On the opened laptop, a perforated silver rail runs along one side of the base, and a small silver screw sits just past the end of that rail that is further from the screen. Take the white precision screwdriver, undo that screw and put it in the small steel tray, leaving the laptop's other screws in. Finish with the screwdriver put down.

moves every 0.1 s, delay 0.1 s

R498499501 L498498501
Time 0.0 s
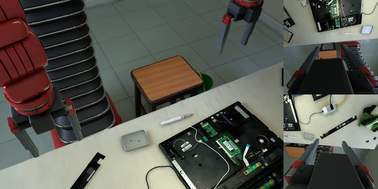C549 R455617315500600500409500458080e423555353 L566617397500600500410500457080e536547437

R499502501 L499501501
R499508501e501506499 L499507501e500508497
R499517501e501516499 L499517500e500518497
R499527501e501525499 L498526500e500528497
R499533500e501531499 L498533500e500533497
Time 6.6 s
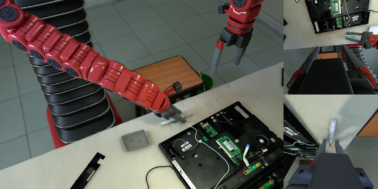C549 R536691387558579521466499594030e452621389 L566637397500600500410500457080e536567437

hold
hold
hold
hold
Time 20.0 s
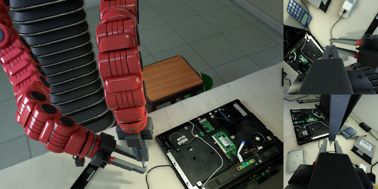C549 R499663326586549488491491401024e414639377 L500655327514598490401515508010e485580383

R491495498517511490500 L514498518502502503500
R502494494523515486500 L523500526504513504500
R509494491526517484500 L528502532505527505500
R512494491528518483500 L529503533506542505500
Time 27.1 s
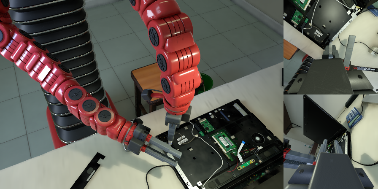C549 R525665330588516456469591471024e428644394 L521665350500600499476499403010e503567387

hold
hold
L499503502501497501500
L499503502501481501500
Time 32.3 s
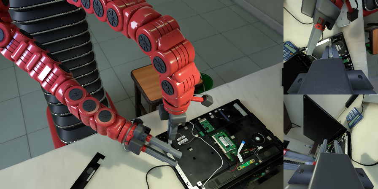C549 R525665330588516456469591471024e428644394 L521664350500600500505500600010e489580387

L499500501500574500500
L499500501500556500500e506493498
L500498501499534500500
L499498501
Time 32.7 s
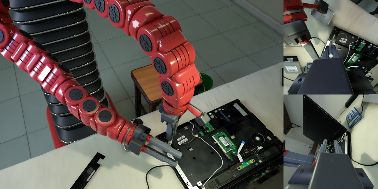C549 R525665330588516456469591471024e428644394 L521665350500600500564500577010e491578387

hold
hold
hold
L500494501500492500500e498508499
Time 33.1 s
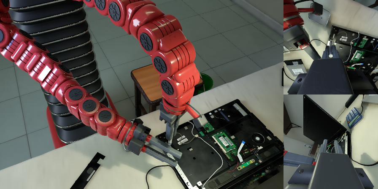C549 R525665330588516456469591471024e428644394 L521665350500600499568501573010e491577387

L499490501500486500500e493514500
L499489501500486500500e494515500
Le495511499
hold
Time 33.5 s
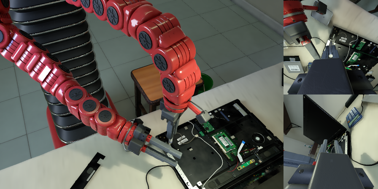C549 R525665330588516456469591471024e428644394 L521662350500600499558501581010e489581388

hold
R499498501 L499500501500499500500
hold
hold
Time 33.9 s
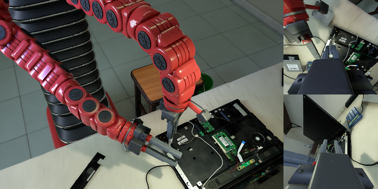C549 R525665330588516456469591471024e428644394 L521662350500600499557501582010e489581387

hold
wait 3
Re500498498 Le502498499
Re500497498 Le503497498
Re500496498 Le504495498
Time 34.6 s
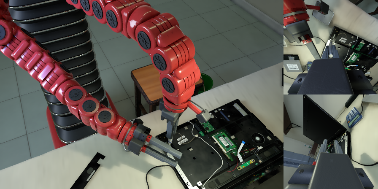C549 R525665331588516456469591471024e428644394 L521662350500600499557501582010e489581387

R499498502e501496497 Le504495498
Re500493497 Le504495498
Re500490496 Le504494498
Re501488494 L500499501e505494498
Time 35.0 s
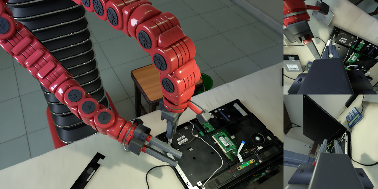C549 R525665331589516456469591471024e428642393 L521662350500600500557500582010e490579387

Re501486494 Le505494498
Re502483493 Le504494499
Re504481493 L499498501e504494499
Re505479492 Le504495499
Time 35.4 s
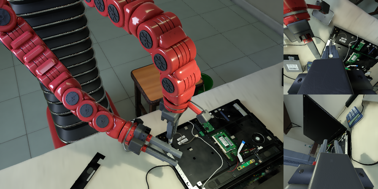C549 R525665331589516456469591471024e428638392 L521662350500600500557500582010e491576387

Re506480492 Le503496499
R498497499e506481492 Le503497500
R498497499e506483493 L499498501
Re505485493
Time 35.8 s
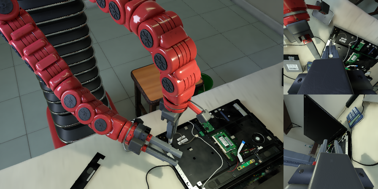C549 R525665331588516456469591471024e430632390 L521662350500600499557501582010e491575387

hold
hold
hold
hold
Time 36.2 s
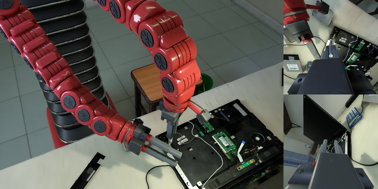C549 R525665330588516456469591471024e430630389 L521662350500600499557501582010e492574387

hold
L499500501
L499503501
L500504501
L500504501
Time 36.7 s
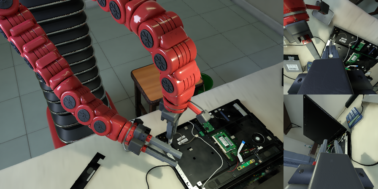C549 R525665330588516456469591471024e430630389 L521663350500600500557500582010e492575387

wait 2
L499499501
hold
L499499501
hold
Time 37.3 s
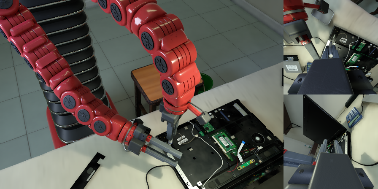C549 R525665330588516456469591471024e430630389 L521664350500600499557501582010e492576387

L499499501500497500500
L499500501500481500500
L499501501500462500500
L499502501500446500500
L499502501500442500500
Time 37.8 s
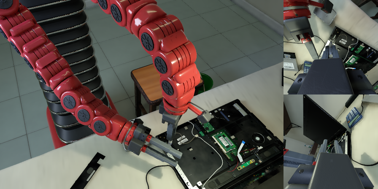C549 R525665330588516456469591471024e430630389 L521665350500600500538501593010e492577387

L499502502500455500500
hold
L500502502500488500500
hold
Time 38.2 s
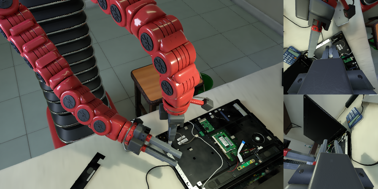C549 R525665331588516456469591471024e430630389 L521665350500600499493501600010e492577387

hold
hold
L499502502500497500500
L499503502500483500500
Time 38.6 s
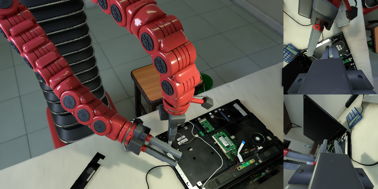C549 R525665331588516456469591471024e430630389 L521665350500600499491501600010e492577387

L500503502500466500500
L500503502500452500500
L500502502501445500500
L500503502501442500500
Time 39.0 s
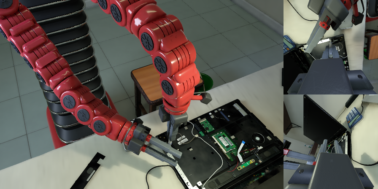C549 R525665331588516456469591471024e430630389 L521665350500600499458501591010e492577387

L500503502501442500500
L500503502500441500500
L500502503500444500500
L500502502501458500500
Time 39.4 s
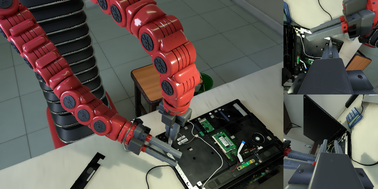C549 R525665331588516456469591471024e430630389 L521665350500600499413501550010e492577387

L500502502501475500500
hold
hold
hold
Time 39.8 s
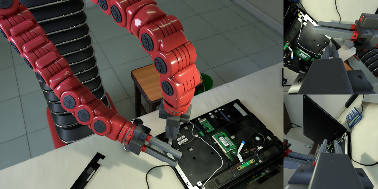C549 R525665330588516456469591471024e430630389 L521665350500600499403500522010e492577387

hold
L500502503501497500500
L500503503501479500500
L500503503501458500500
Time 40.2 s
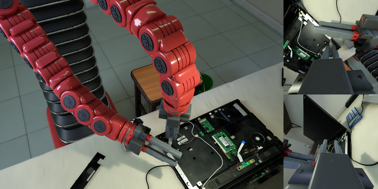C549 R525665330588516456469591471024e430630389 L521665350500600499402500521010e492577387

L500502503501441500500
L500502503501432500500
L500502503501429500500
L500503503501427500500
